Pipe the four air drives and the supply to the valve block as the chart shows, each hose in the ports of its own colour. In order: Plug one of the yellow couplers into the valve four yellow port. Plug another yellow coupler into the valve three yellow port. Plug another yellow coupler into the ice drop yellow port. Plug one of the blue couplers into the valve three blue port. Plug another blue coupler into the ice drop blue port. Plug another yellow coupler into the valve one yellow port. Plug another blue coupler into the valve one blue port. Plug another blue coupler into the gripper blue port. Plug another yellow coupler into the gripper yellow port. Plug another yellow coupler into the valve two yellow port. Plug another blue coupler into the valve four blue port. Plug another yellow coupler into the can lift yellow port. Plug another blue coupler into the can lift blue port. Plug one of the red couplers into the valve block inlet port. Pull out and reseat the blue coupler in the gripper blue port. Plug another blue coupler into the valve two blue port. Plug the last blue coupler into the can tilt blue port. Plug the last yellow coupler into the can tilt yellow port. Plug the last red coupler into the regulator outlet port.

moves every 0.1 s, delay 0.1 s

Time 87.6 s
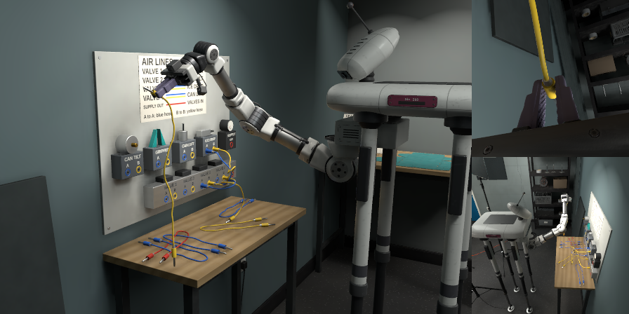C511 R435518596437552442568500426014e512550684

R517474544499521502500e505498512
R523488555500522501500e508503526
R526499562500523500500
R528502563501523499500
R529502563501522499500
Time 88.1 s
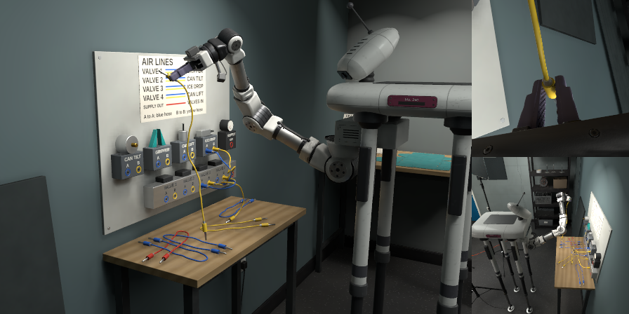C511 R445509620419550468537500407014e516549691

R528502563501522498500e525494536
R528503563500522498500e530491536
R528503563500522499500e534490535
R529503563500522499500e533493532
R528504562500522498500e530496528
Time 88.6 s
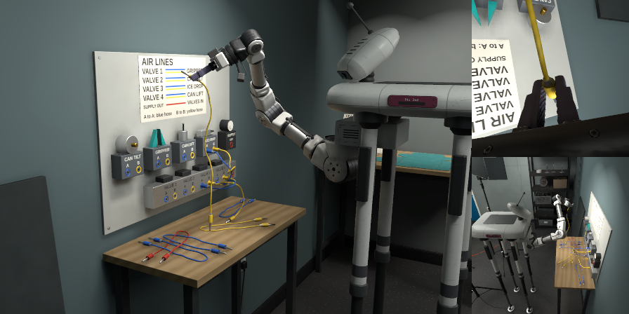C511 R459510651414551500500500400014e529546709

R527511560500522497500e529498526
R524521557500521497500e536498529
R518537547499518495500e537502529
R511551534498515493500e533506526
R503563518498510492500e518514519
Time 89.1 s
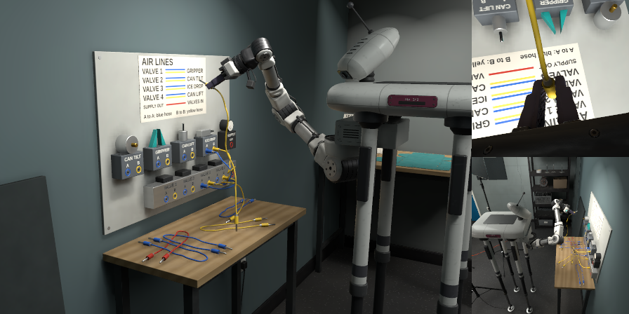C511 R471521678422556528467500406014e546545724

R497567507498506492500e515513516
R495568500497503492500e509515513
R495567499496503492500e502519511
R495567498496503493500e494526509
R493568498496503493500e494525508
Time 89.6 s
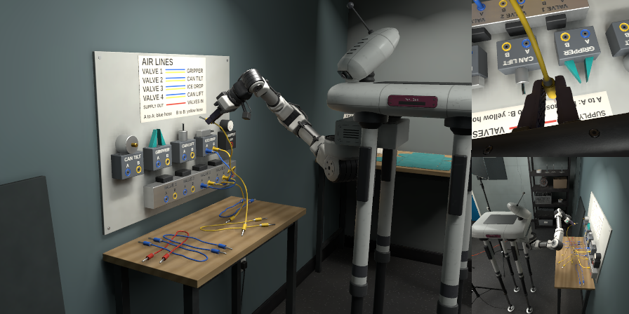C511 R469554681432566532457500409014e552553732

R494567498496502493500e501514506
R494566498496502492500e501512505
R495567498496503493500e496518504
R494568498496503493500e490528504
R494567498496503493500e489529503
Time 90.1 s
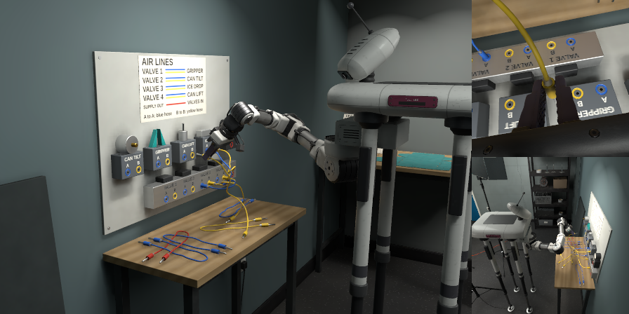C511 R466588680443576531453500412014e550562735

R494566499496502493500e489530501
R492564499496502493500e489530500
R488561502496502494500e490532500
R480550508497502495500e490526498
R474538513498502497500e491520497
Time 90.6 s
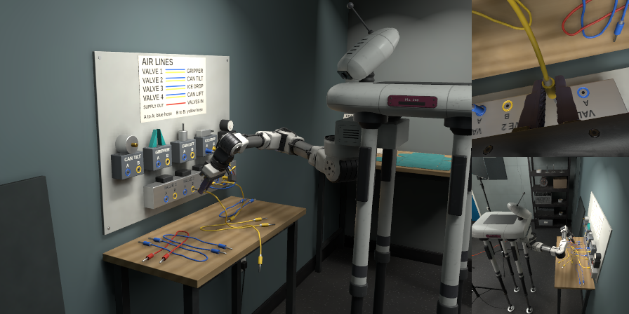C511 R461620681453584528449500414014e545577735

R475522514e493513497
R481510512e496507498
R489502506500500500500e498501499
hold
R499499500
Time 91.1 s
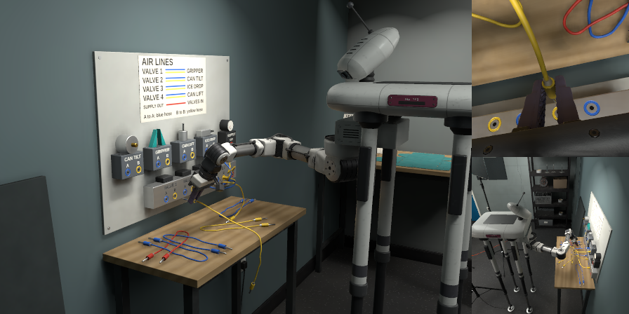C511 R452629686455585527448500415014e542583734

hold
hold
R494497506
R488495511
R485496512
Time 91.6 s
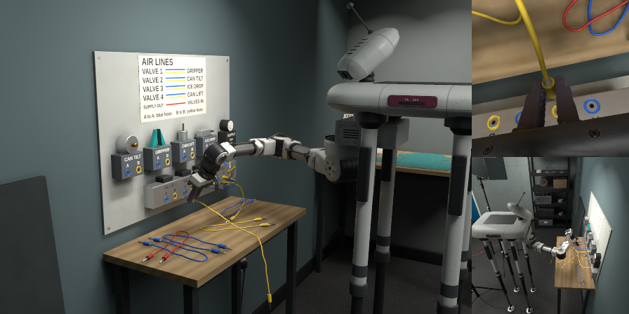C511 R450628688455585528448500415014e542583734

R487498509
R490500506
R492500504500499500500
R492500504
R491500505
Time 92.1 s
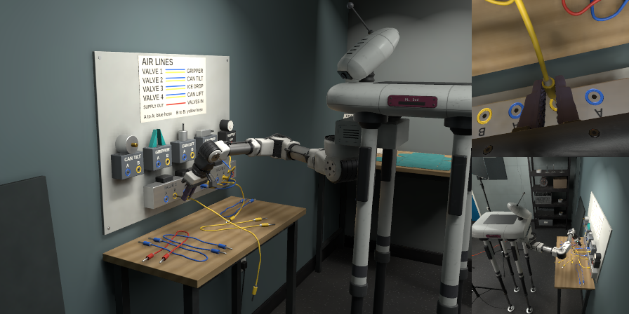C511 R445627691455585527448500414014e540583733

R489500507e497499498
R489500507e496496497
R493500505e496497497
R496500503
hold
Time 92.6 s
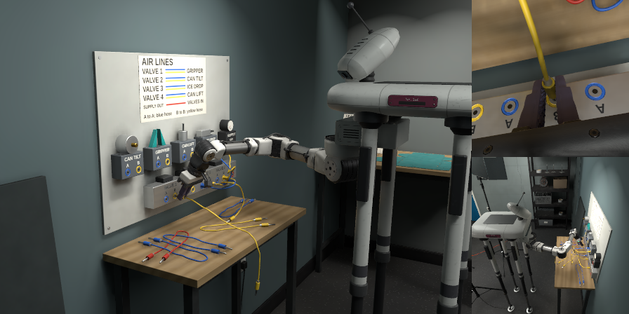C511 R441627694456586527449500414014e539583732

hold
hold
R495500504
R491500506
R488500507
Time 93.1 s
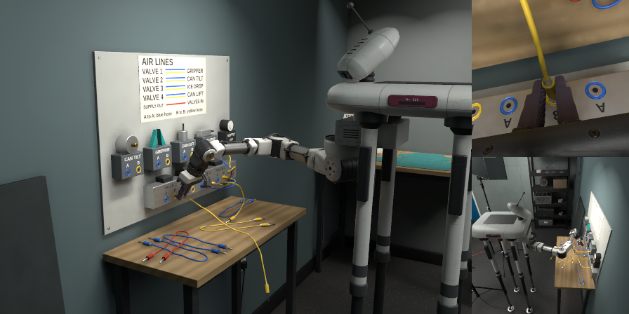C511 R440627694456586527449500414014e539583732

R487500509
R489500508
hold
hold
hold
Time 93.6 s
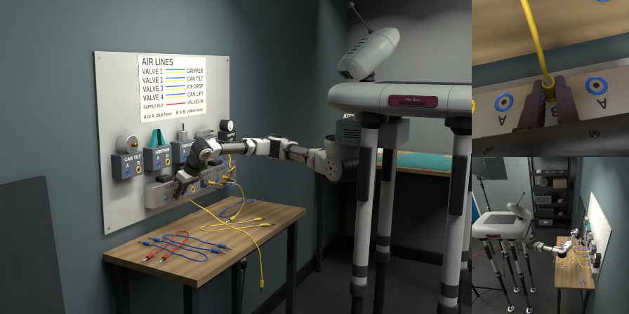C511 R437627696456586526449500414014e537583731

R494500504
R493500505
hold
hold
hold
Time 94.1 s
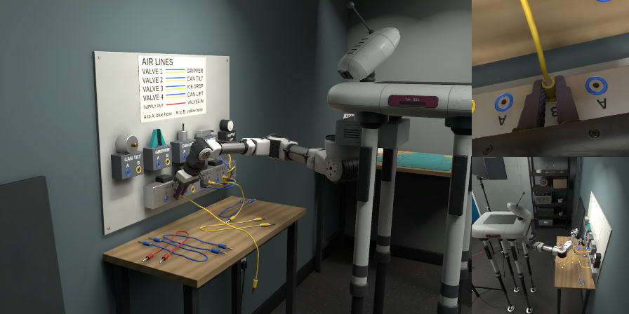C511 R437627696457586526449500414014e537584731

R496500503
R500501501500500502513
hold
hold
R500501501
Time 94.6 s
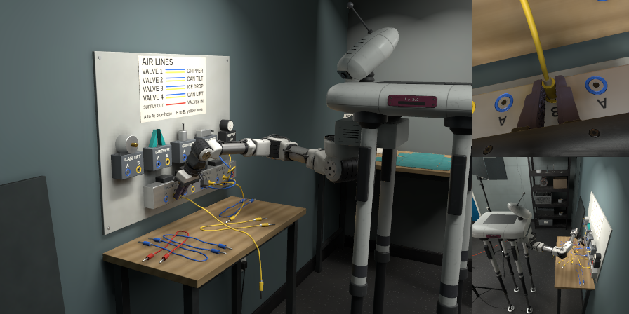C511 R437627696456586526449500414022e538584731

hold
hold
hold
hold
hold
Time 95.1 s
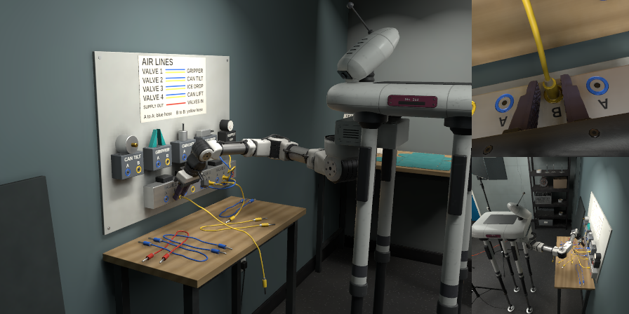C511 R437627696455585526449500414027e538584731

hold
hold
hold
hold
hold
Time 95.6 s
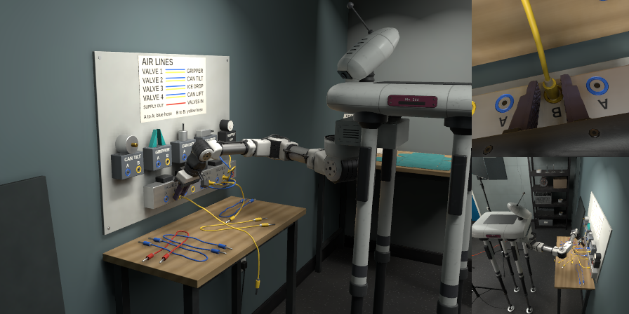C511 R437627696455585526449500414027e538584731

hold
hold
hold
hold
hold
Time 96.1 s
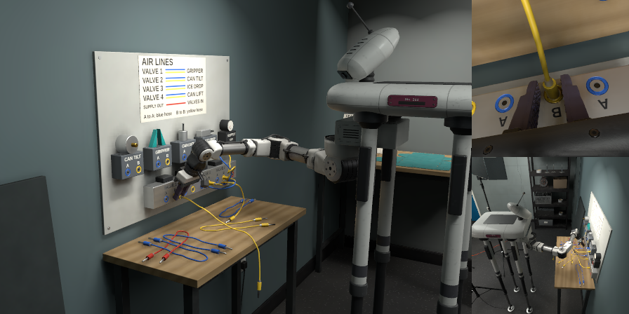C511 R437627696455585526449500414027e538584731

hold
hold
hold
hold
hold
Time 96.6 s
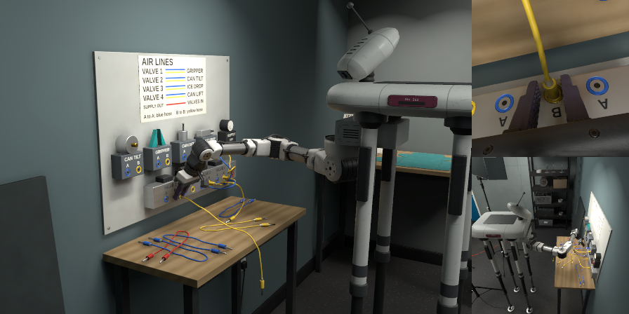C511 R437627696455585526449500414027e538584731

hold
hold
hold
hold
hold
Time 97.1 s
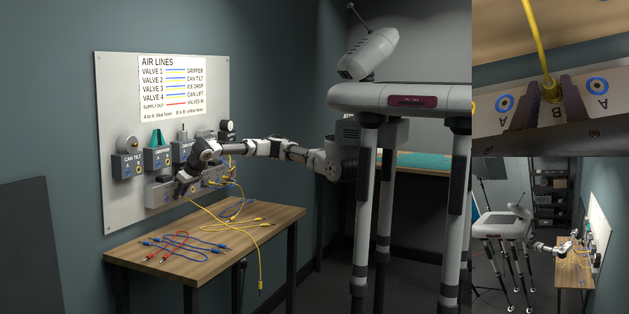C511 R437627696455585526449500414027e538584731

hold
hold
hold
hold
hold
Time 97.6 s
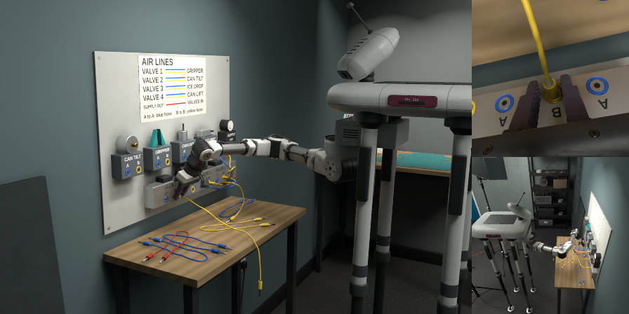C511 R437627696455585526449500414027e538584731

R504494498
R509486494e503488501
R518474489
R526465485
R532461480501497500500
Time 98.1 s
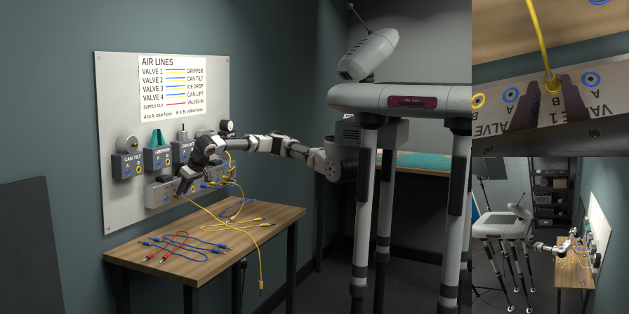C511 R442620693455585526449500414027e539580732

R533465477501493499500
R529477477500484499500e516490508
R523491478499477499503e519500511
R518502479499471499500
R515508479500468499500
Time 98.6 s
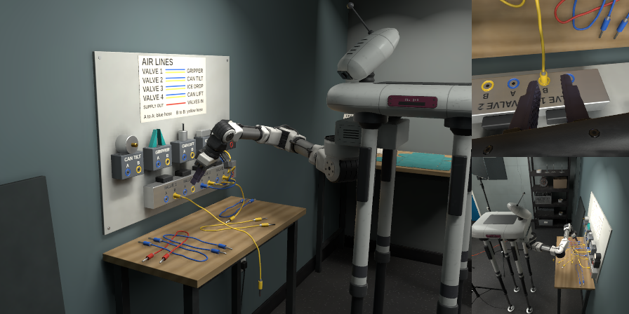C511 R456608682450585515471500404027e546575736

R513510480500467499500
R513509480500468500500e515520509
R513508480499468500500e513519507
R514507479500467499500
R514506479500467499500
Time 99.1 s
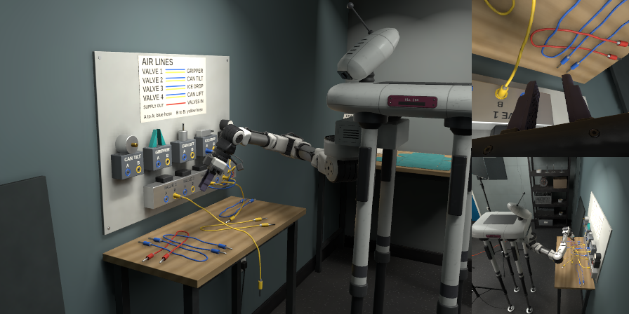C511 R463613672450586487526500403030e554584741

R514505479500468499500
R514503479499468499500e500514500
R514502479500467499500
R514501478500467500500
R515501478500467500500
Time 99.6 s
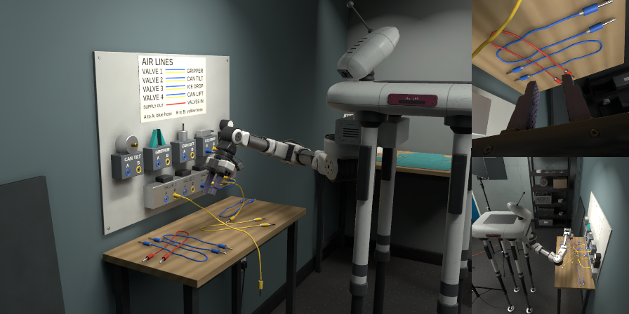C511 R470614661466586463574500432030e554592741

R514500479500468500500
R514500479500468500500
R513503481500468499500e480506489
R511506483501467499500e480505489
R509509486501467500500e479507487
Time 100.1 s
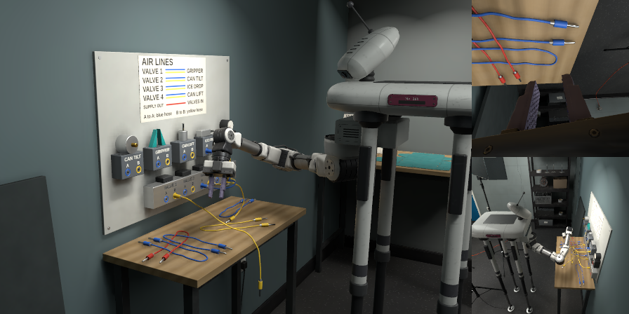C511 R477615651491586450598500482030e547597736

R507512489500468500500e478508485
R505517493500468499500e479508485
R503520496500468499500
R502526498500468500500
R501532499500468500500
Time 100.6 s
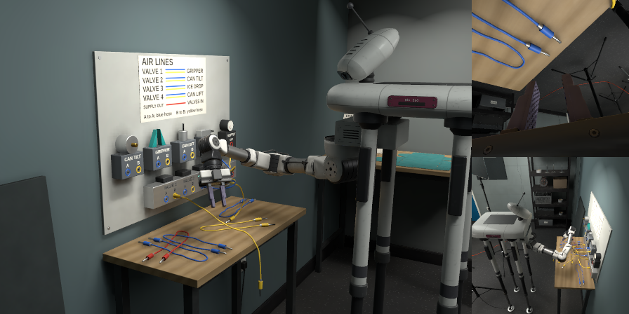C511 R480623647519586453593500537030e536601729

R500540500501473500500e485513484
R499544500501479500500e491507490
R500538500500488501500e497500497
R500525500e500500500
R500512500500499500500e501499501
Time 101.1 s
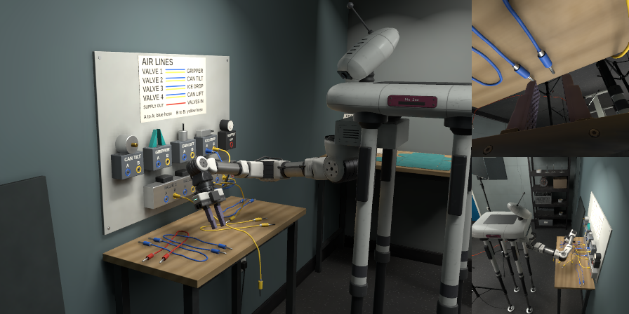C511 R480642646534587463574500568030e530606723

hold
hold
hold
R501503498
R503509495
R505518489500499500500
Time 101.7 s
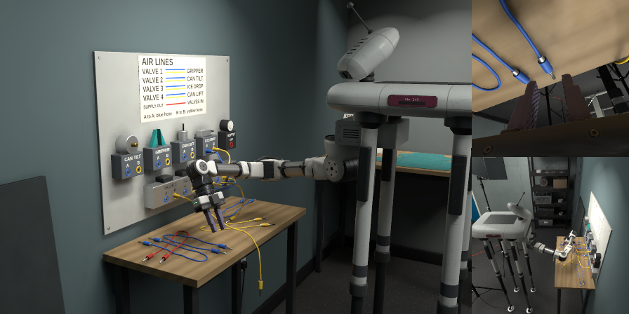C511 R480644646534587463573500568030e530606723

R506524486500498500500
R505526488
R503523494500499501500
R501518498e502508499
R500514499e501503500
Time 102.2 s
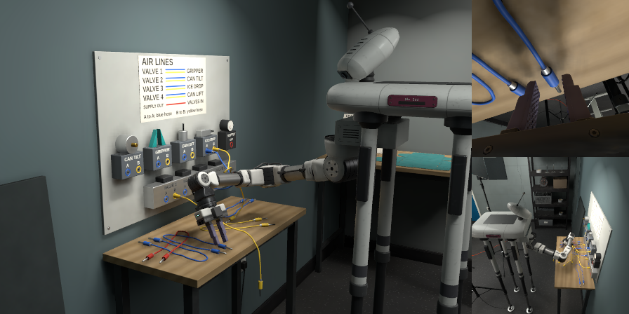C511 R482655641535587464572500569030e530613721

R500508500
hold
R500505500500500499470
hold
hold
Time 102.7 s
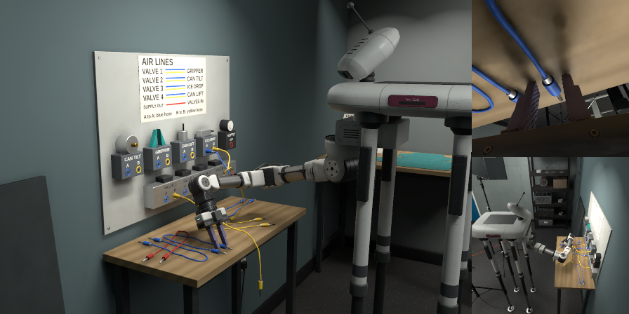C511 R482657641535587464572500570030e530613721

hold
hold
hold
R502505501500500500500
hold
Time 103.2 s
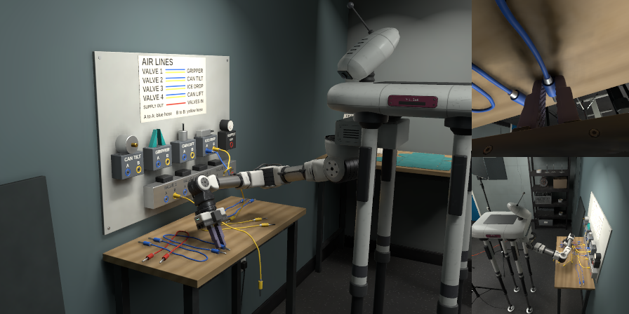C511 R482657641534587464572500570014e530613721

hold
hold
R501498502
R499488503
R497469505500501500500
R496454506500503500500e496477504
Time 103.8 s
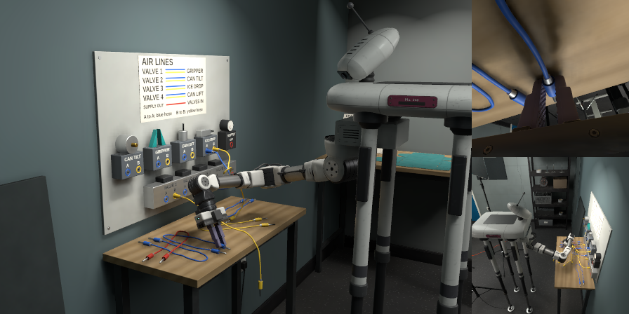C511 R482656642535587464572500570014e530612721

R498450505500508500500e500474508
R502456502500513500500
R509470497500521500500
R514483494500527500500
R516492493500530500500e528502521
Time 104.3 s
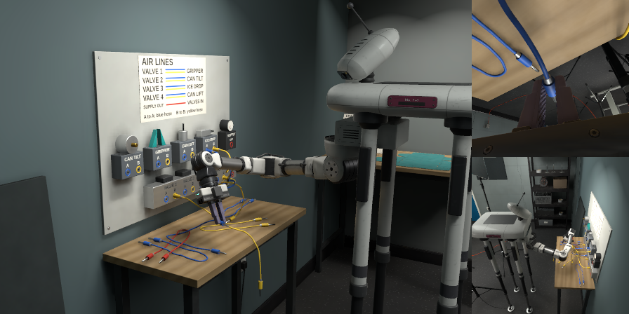C511 R482635643527587459583500556014e532603726

R514495496499530500500e528498520
R508495501499529500500
R501495506499527500500
R493494510500528500500
R488496512500530500500
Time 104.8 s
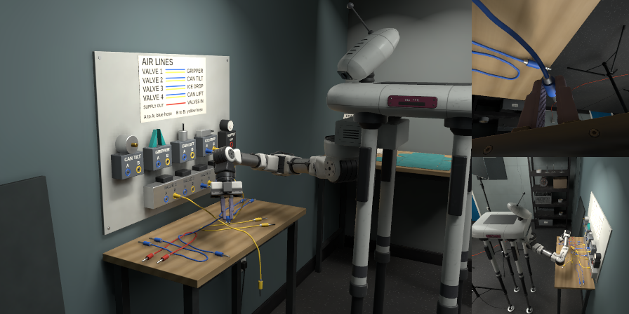C511 R487632642504587450600501509014e545603735

R485496513500532500500e517491510
R484497513500533500500e515488509
R483497513500533500500e511486507
R483498513500532500500
R483497513500532500500
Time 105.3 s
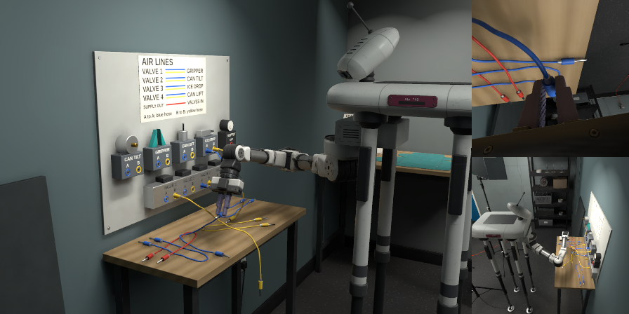C511 R480630648478587455590500456014e553599740

R483497513500533501500
R483497514500533501500
R484497514500533501500e494487498
R484497513500533500500e489485496
R483497513500533500500
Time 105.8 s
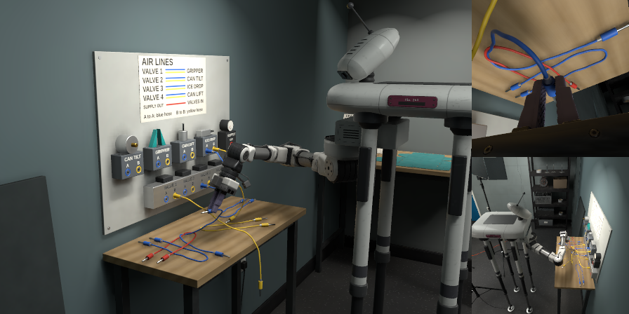C511 R472628655457586474553500415014e553593740

R483497513500532500500
R483497514500532501500
R484498513500533501500e477486486
R483498514500533500500e475486484
R480498515500533500500e474489483
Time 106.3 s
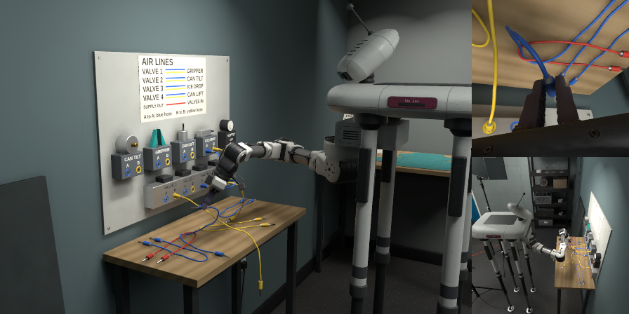C511 R464627662449586500499500400014e544587735

R476499518500531500500e475492482
R470501520500527500500
R466502522501521500500
R471503519501512500500
R479502513500505501500
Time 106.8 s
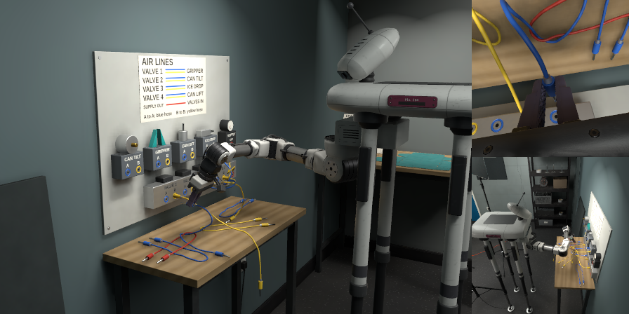C511 R451627671456586524452500412014e532584727

R490501507
hold
hold
hold
hold
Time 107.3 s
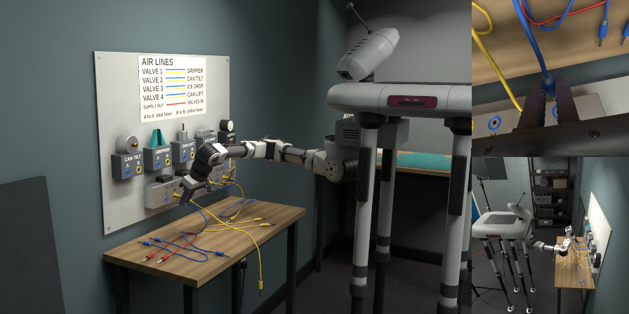C511 R445627674456586526448500415014e531585726

R493498505e500496500
R487497511e499496499
R485497512e498497498
R487499509e498499498
R490499506
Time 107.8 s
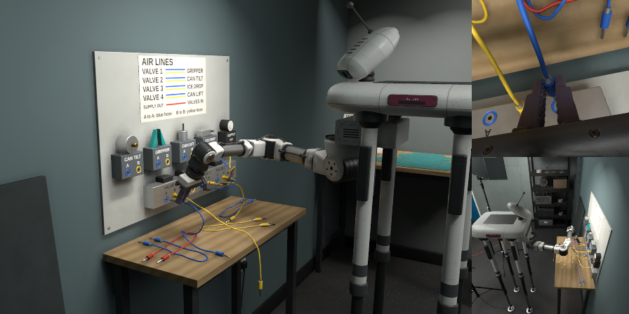C511 R441627678457586526448500415014e530584726

R492499505
R492500505
R491500505
R489500507
R489500507
